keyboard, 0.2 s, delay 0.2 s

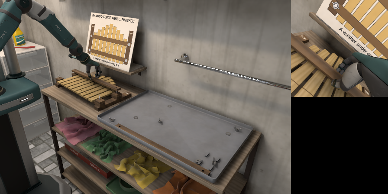R -328 561 1362, -4 100 2, 70 1 72, 25, tips 15 25 125, 20 65 126, 5 65 125. Base. Camera 650, 0 46 89, 100 0 0

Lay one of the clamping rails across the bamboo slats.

> s1 x15
